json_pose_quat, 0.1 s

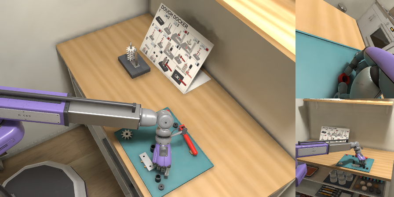R 479 -601 9, 0 1 -100, -74 -67 0, 2, tips 18 31 104, 19 63 104, 7 33 76, -8 29 69, -17 31 61. Base. Camera 29 -940 1172, 45 44 -78, 70 -71 0
{"arm": {"position": [0.479, -0.601, 0.009], "rotation": [0.002, -0.915, 0.404, 0.003], "gripper": 0.002, "thumb": [0.018, 0.031, 0.104], "index": [0.019, 0.063, 0.104], "middle": [0.007, 0.033, 0.076], "ring": [-0.008, 0.029, 0.069], "little": [-0.017, 0.031, 0.061]}, "base": [0.000, 0.000, 0.000]}

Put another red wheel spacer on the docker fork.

{"arm": {"position": [0.479, -0.601, 0.017], "gripper": 0.000, "thumb": [0.018, 0.032, 0.103], "index": [0.019, 0.059, 0.103], "ring": [-0.009, 0.029, 0.067], "little": [-0.016, 0.031, 0.062]}}
